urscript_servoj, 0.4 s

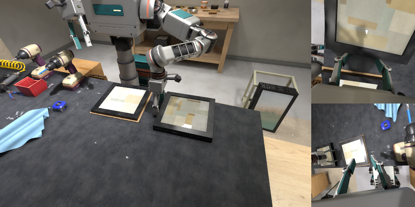R joints 128 12 -101 103 -90 76 -115, 464 65 288, 25 26 -93, 7 -97 -25, 57. L joints 49 66 -49 104 -144 120 85, 491 461 21, 0 0 -100, 100 6 -1, 90. Torso joints 350. Camera 1041 682 570, -68 -30 -67, -36 93 -5
servoj([2.2373, 0.2079, -1.7603, 1.7925, -1.5632, 1.3325, -2.0067]) # right
rq_move(154) # right
servoj([0.8594, 1.1529, -0.8480, 1.8193, -2.5213, 2.0863, 1.4768]) # left
rq_move(95) # left
set_torso([0.350])

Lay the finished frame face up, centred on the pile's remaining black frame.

servoj([2.2371, 0.2060, -1.7605, 1.7903, -1.5628, 1.3334, -2.0077]) # right
servoj([0.8563, 1.2321, -0.8334, 1.6279, -2.4533, 2.0074, 1.2768]) # left
